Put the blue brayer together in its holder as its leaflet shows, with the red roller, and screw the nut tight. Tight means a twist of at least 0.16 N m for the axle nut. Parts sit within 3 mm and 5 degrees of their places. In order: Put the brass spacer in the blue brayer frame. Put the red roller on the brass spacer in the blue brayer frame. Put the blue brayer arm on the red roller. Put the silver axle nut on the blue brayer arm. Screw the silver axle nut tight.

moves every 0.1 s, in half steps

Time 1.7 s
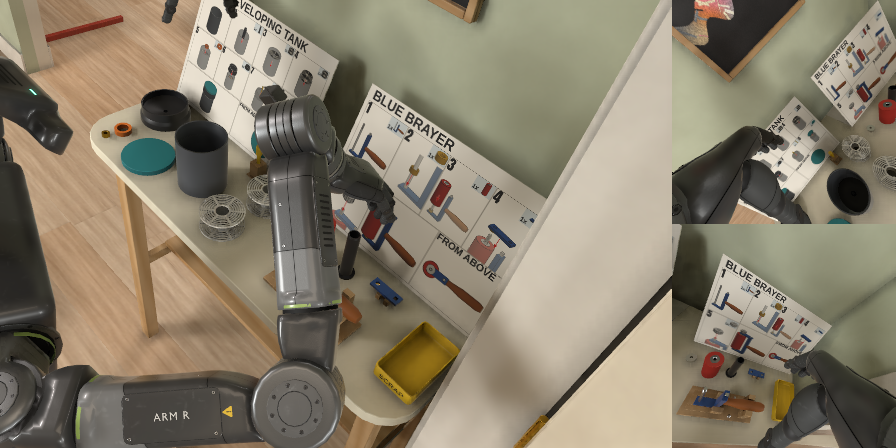C546 R525654402500600500588500547096t515488623i521606624m504606625r487607622l472604602e513651327 L459631496500600500412500453096t515512623i521394624m504394625r487393622l472396602e366617485

R498498498 L498498496
Lm500502500
Li498500500m500519499r500511501l500502501
R500498496 L500496498i496500500m500544485r500542494l502524507
Li495500500m502556462r502564467l506554496
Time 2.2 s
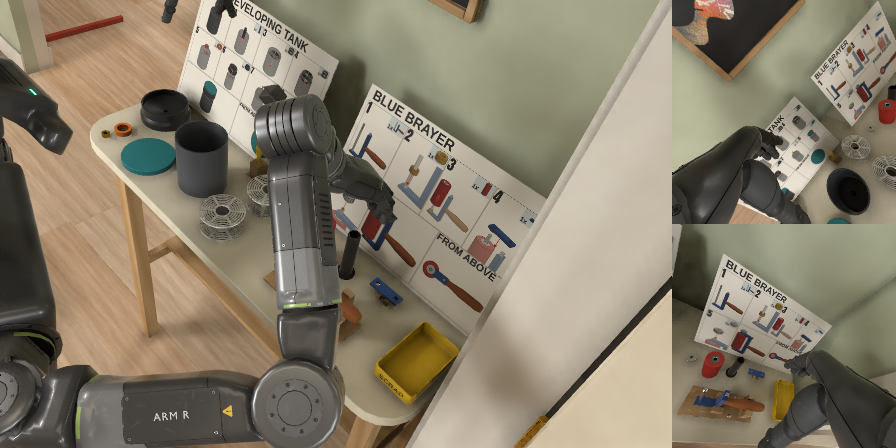C546 R525654402500600499588500547096t515488623i521606624m504606625r487607622l472604602e513651327 L459631496500600500412500453086t515512623i518395624m504427618r487421620l473410608e366617485

Lm502542456r503552448l507562468
Li498500500m502519468r502525456l504539454
Ll502512462
Lm500501494r500500495
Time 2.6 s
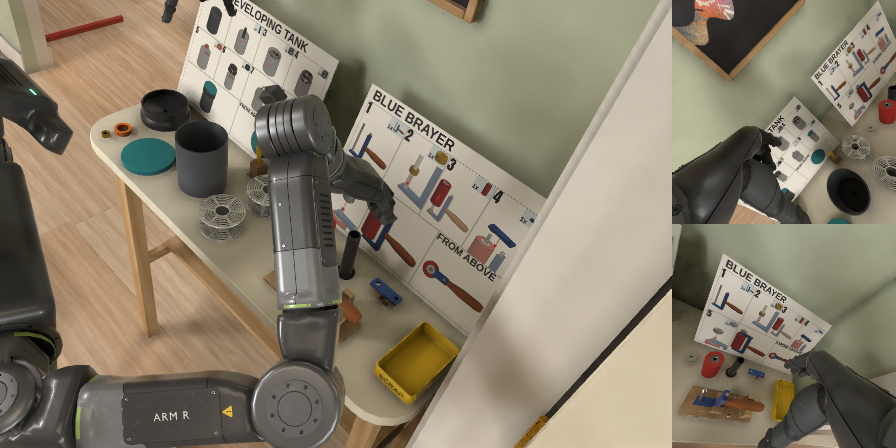C546 R525654402500600499588500547096t515488623i521606624m504606625r487607622l472604602e513651327 L459631496500600500412500453071t515512623i516395624m506457579r490461571l478461563e367617485

Lm500500495r500499495l501499494
L498498498r500500498l500500498
L492500502r500500498
L484500509502502502500r500500498
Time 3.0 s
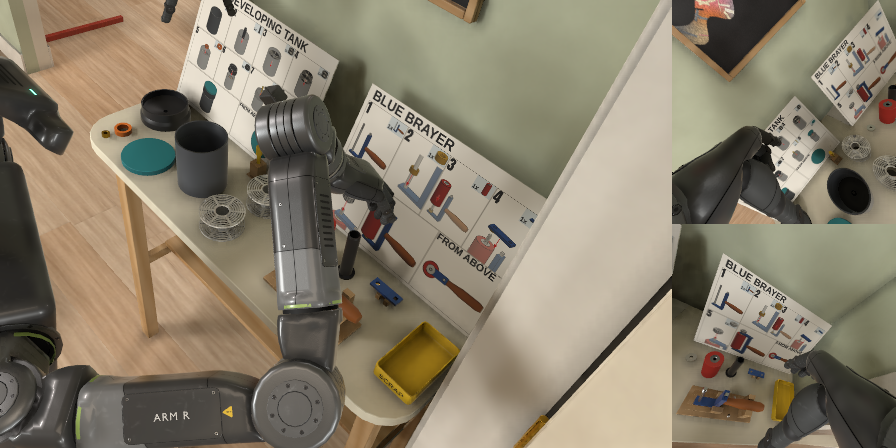C546 R525654402500600499588500547096t515488623i521606624m504606625r487607622l472604602e513651327 L459631497500600500412500453072t515512623i516395624m506456574r490460568l478461560e366617485

L473502515504502504500r500500498e484500497
L463504524506502506500e476500493
L451506530506504508500e468502491
L442510537506506510500e464508494
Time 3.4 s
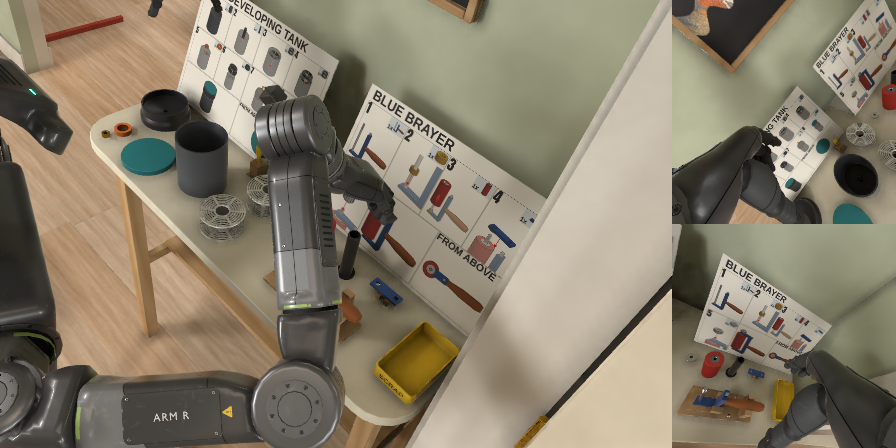C546 R525654402500600499588500547096t515488623i521606624m504606625r487607622l472604602e513651327 L451633502496600504411498455072t515512623i516395624m506456574r490460566l478461560e362618485

L434514541505506512500r500499500e460510492
L424520545505508512500e454514492
L416526546503510512500e450520494
L410532546503514514500e446524492
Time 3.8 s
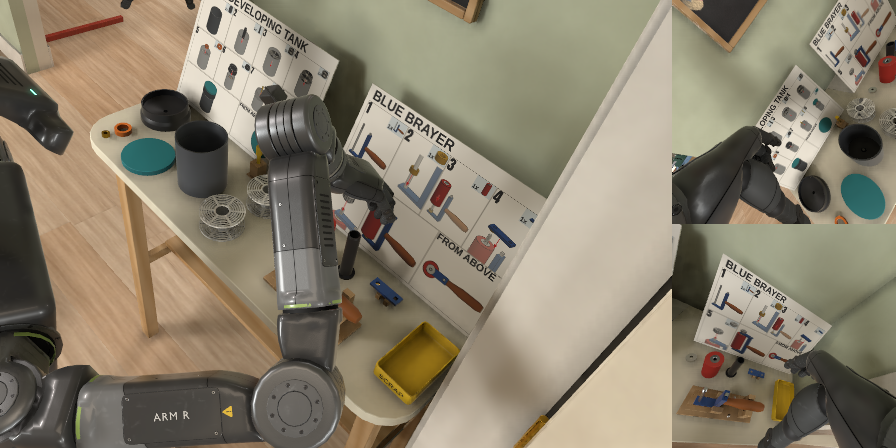C546 R525654402500600499588500547096t515488623i521606624m504606625r487607622l472604602e513651327 L436638511488599506408492461072t515512623i516395624m506456574r490460566l478461560e352621483

L406540544501516514500e446528492
L406546540499520514500e446532492
L407554534497522512500e446538494
L411560530494526510500e450544496
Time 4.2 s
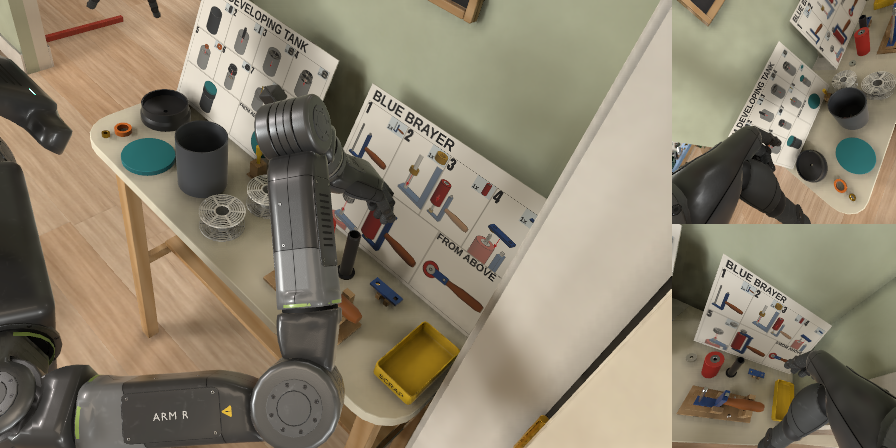C546 R525654402500600499588500547096t515488623i521606624m504606625r487607622l472604602e513651327 L418648520481598507405484474072t515512623i516395624m506456574r490460566l478461560e341627482

L417568524492530508500e452548498
L425572517490534506500e458550500
L434578511490536504500e462552502
L444582505490540502500e468556503
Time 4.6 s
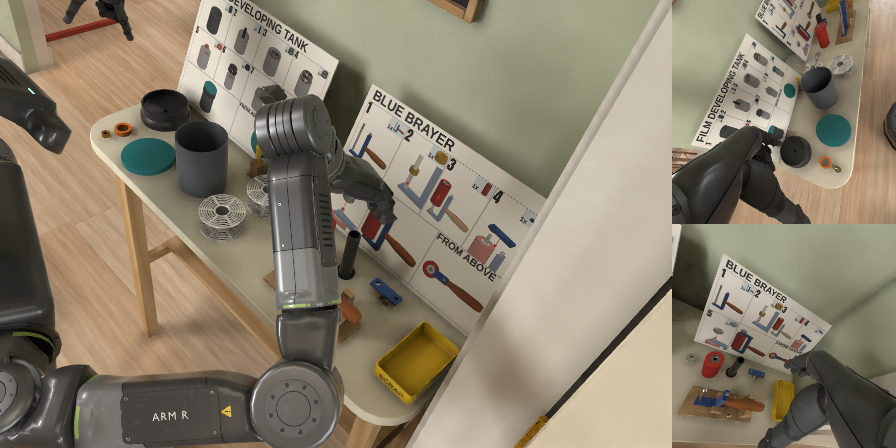C546 R525654402500600499588500547096t515488623i521606624m504606625r487607622l472604602e513651327 L403663524480598505402480497072t515512623i516395624m506456574r490460566l478461560e332638482

L456582498490542500500e474556507
L466580494490544498500e480556509
L475578489490546496500e486556511
L485574487490546492500e493554512
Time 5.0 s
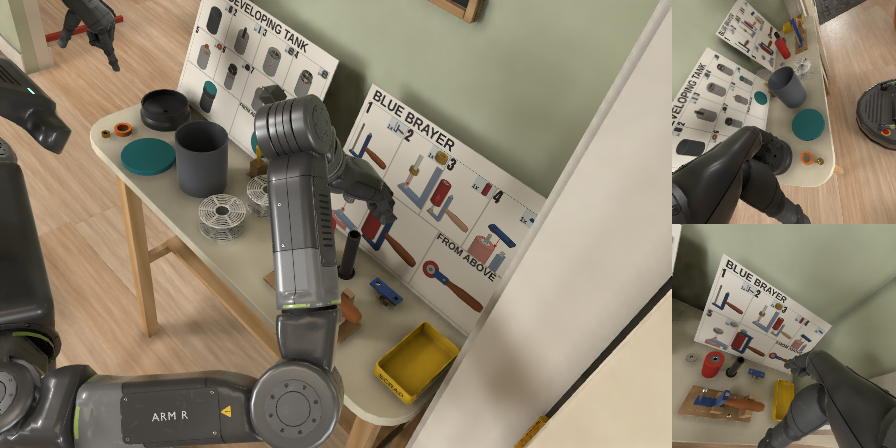C546 R525654402500600499588500547096t515488623i521606624m504606625r487607622l472604602e513651327 L397679522483599504406483528072t515512623i516395624m506456574r490460566l478461560e328649483

L493568484492544490500e497548512
L499562482492542490500e499544512
L503556480494540490500e503538512
L507548480494538490500e505536512
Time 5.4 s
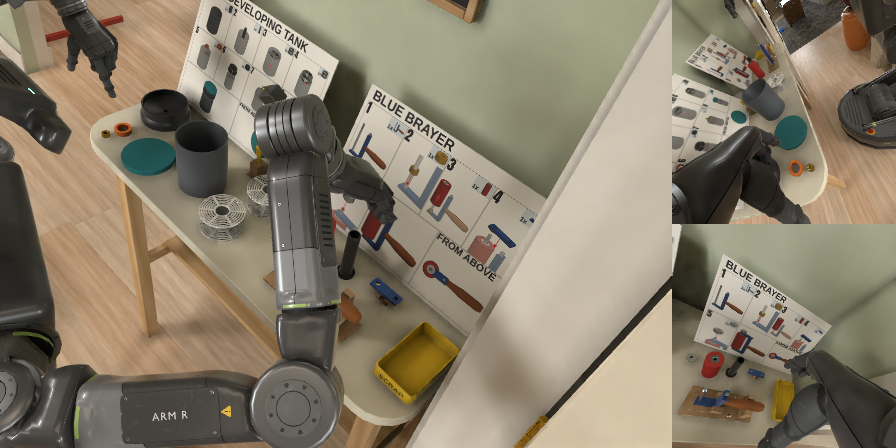C546 R525654402500600499588500547096t515488623i521606624m504606625r487607622l472604602e513651327 L397691519491600503416491554072t515512623i516395624m506456574r490460566l478461560e327658485

L509540480496534490500e507532512
L511534481496530490500e506526510
L509526484496524492500e506520510
L507520486498518492500e506514508
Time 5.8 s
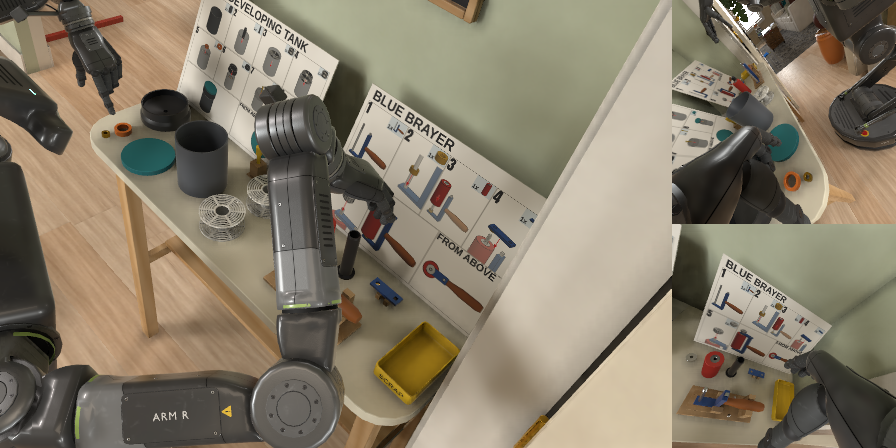C546 R525654402500600499588500547096t515488623i521606624m504606625r487607622l472604602e513651327 L400698516498600501428498569072t515512623i516395624m506456574r490460566l478461560e328663487

L505512488498514494500e502514504
L504510492498510496500
hold
hold
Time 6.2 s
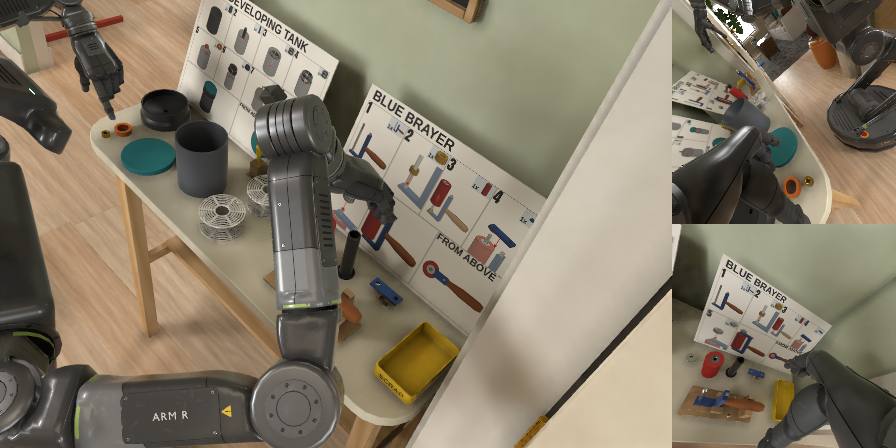C546 R525654402500600499588500547096t515488623i521606624m504606625r487607622l472604602e513651327 L400700515500600500432500573072t515512623i516395624m506456574r490460566l478461560e329665488

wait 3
L498496496
L498494494
hold
hold
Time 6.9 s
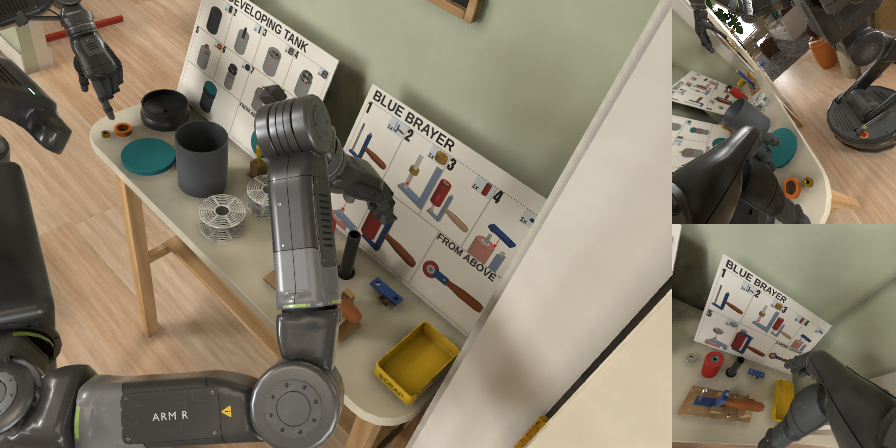C546 R525654402500600499588500547096t515488623i521606624m504606625r487607622l472604602e513651327 L400700515500600500432500573072t515512623i516395624m506456574r490460566l478461560e329665488

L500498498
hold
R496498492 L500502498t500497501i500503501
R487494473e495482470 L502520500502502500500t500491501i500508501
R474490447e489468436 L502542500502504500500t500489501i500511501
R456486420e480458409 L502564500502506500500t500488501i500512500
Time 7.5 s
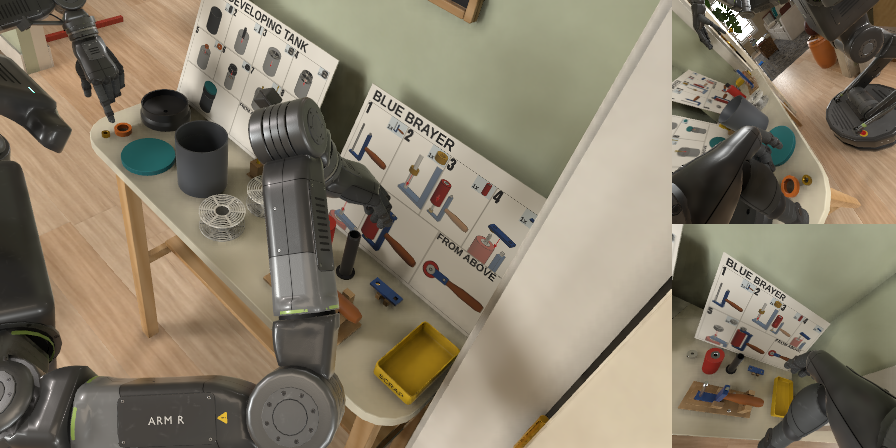C546 R523653398500600499588500547096t515488623i521606624m504606625r487607622l472604602e512648321 L401704515500600500433500574060t515504624i516403625m506456574r490460566l478461560e329664488

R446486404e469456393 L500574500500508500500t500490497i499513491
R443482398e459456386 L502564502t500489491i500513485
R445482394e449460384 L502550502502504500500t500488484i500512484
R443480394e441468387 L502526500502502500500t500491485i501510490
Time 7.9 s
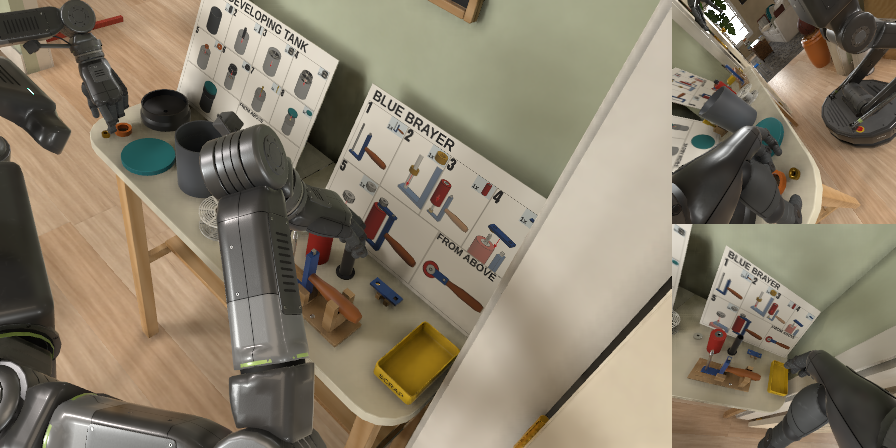C546 R512650379500600500589500547096t515488623i521606624m504606625r487607622l472604602e505641300 L401717516500600500436500577036t516489616i516420611m506456574r490460566l478461560e330665489

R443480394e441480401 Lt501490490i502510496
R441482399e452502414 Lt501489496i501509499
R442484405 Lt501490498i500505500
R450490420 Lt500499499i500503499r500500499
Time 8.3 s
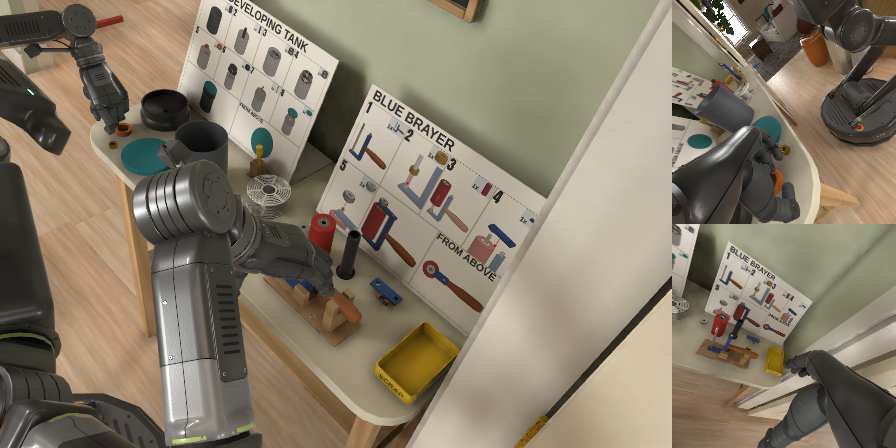C546 R501647360500600500589500547096t515488623i521606624m504606625r487607622l472604602e495640282 L401718516500600501436500577018t516477607i517431608m506457574r490460566l478461560e330665489

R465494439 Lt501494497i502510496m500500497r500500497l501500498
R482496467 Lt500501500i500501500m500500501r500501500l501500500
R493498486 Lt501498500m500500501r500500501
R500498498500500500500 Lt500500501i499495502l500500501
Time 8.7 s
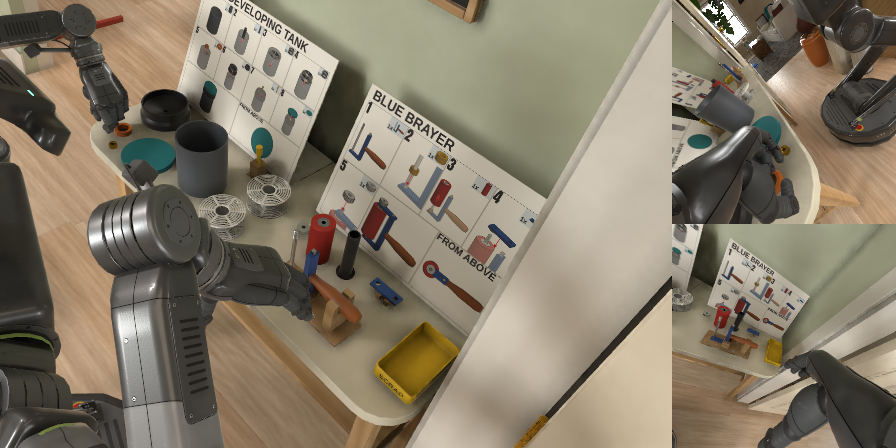C546 R496647352500600500589500547096t515488623i521606624m504606625r487607622l472604602e492642277 L401718516500600501436500577014t517475606i518434607m506457574r490460566l479461559e330665489

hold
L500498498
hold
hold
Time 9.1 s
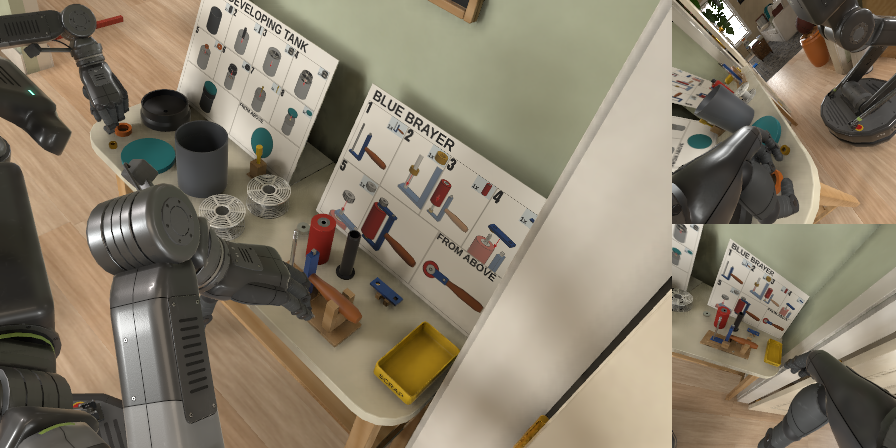C546 R496646352500600500589500546096t515488623i521606624m504606625r487607622l472604602e492642277 L401718516500600501436500577014t517474606i517432607m506457574r490460566l479461560e330665489

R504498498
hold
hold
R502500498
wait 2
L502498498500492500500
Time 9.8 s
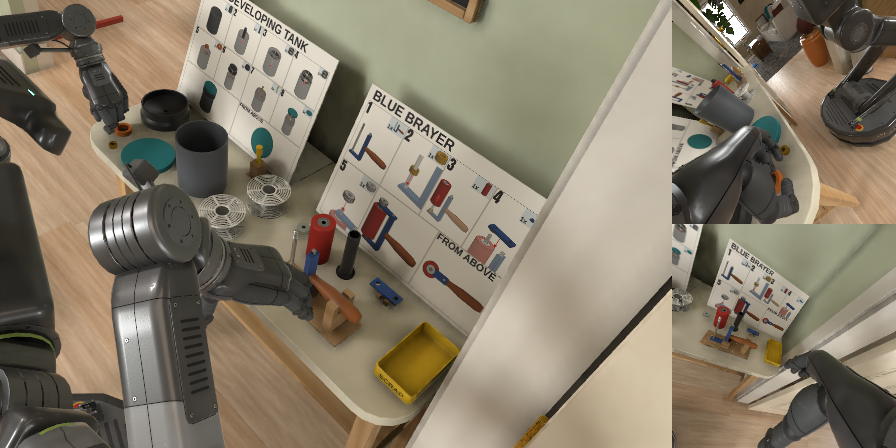C546 R496646352500600500589500547096t515488623i521606624m504606625r487607622l472604602e492642277 L401718516500600501436500577014t517474606i517432607m506457574r490460566l479461560e330665489

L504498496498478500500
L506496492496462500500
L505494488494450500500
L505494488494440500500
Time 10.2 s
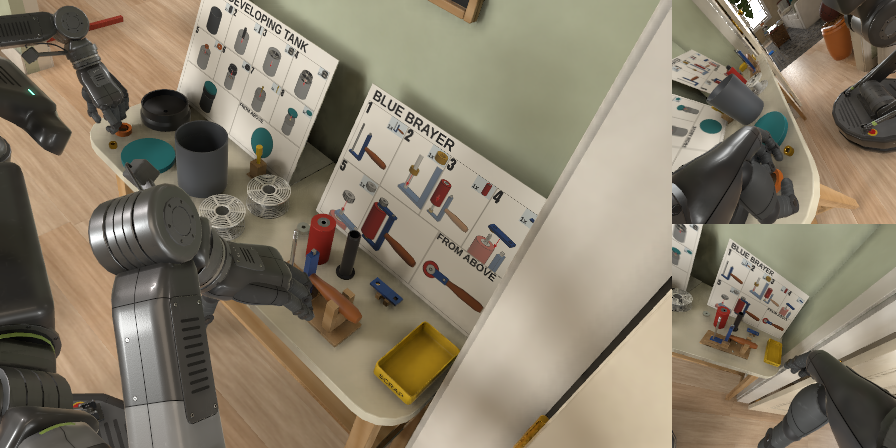C546 R496646352500600500589500547096t515488623i521606624m504606625r487607622l472604602e492642277 L402718514500600498421501561014t517474606i517432607m506457574r490460566l479461560e326663485

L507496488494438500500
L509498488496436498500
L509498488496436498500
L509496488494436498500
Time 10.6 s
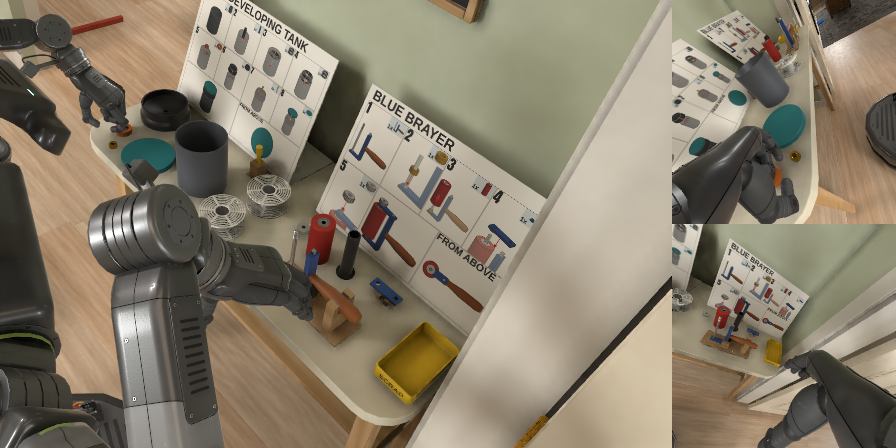C546 R496646352500600500589500547096t515488623i521606624m504606625r487607622l472604602e492642277 L403717512501600495403503523014t517474606i517432607m506457574r490460566l479461560e319659478

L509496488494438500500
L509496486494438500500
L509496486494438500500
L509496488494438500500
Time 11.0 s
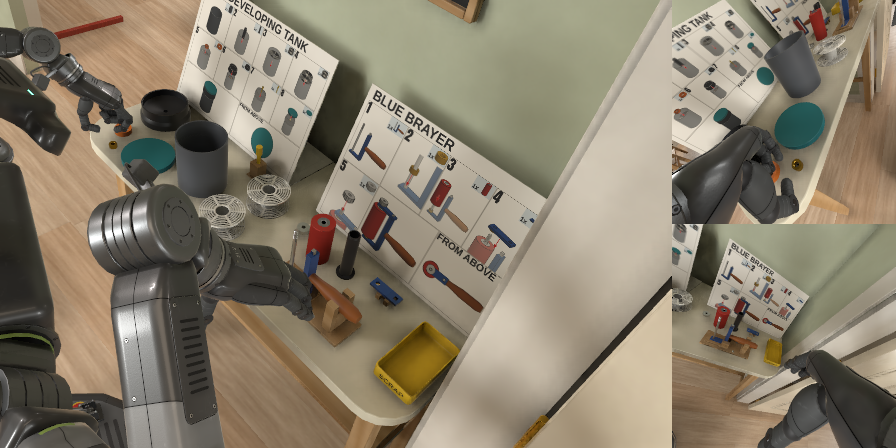C546 R496646352500600500589500547096t515488623i521606624m504606625r487607622l472604602e492642277 L405717510504600492402502481014t517474606i517432607m506457574r490460566l479461560e316651471

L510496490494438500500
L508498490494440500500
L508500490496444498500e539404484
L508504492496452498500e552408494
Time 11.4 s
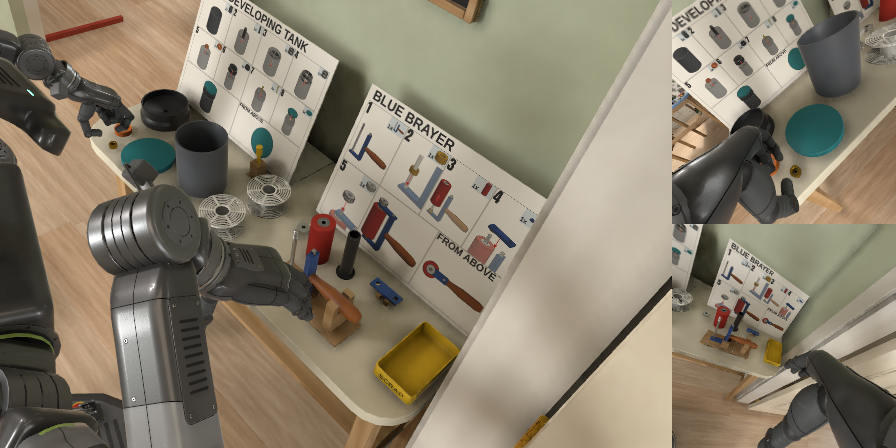C546 R496646352500600500589500547096t515488623i521606624m504606625r487607622l472604602e492642277 L406717508507599491417501445014t517474606i517432607m506457574r490460566l479461560e321635467

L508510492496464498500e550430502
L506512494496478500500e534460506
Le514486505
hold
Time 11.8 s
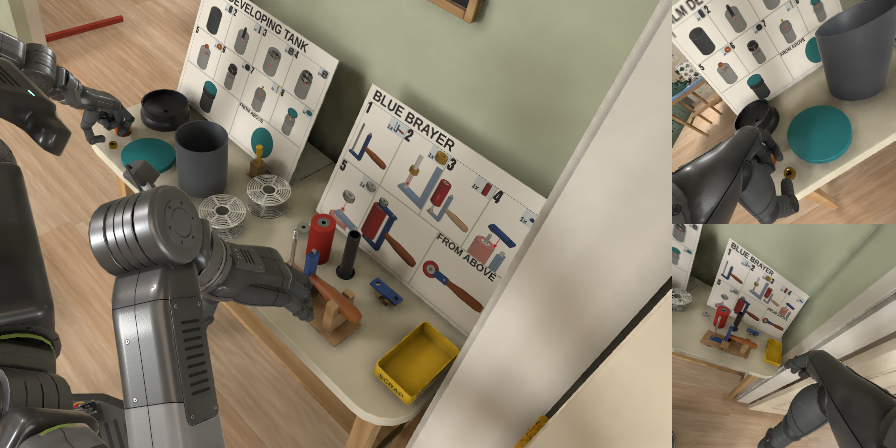C546 R496646352500600500589500547096t515488623i521606624m504606625r487607622l472604602e492642277 L407719507509599490427500431014t517474606i517432607m506457574r490460566l479461560e328625467

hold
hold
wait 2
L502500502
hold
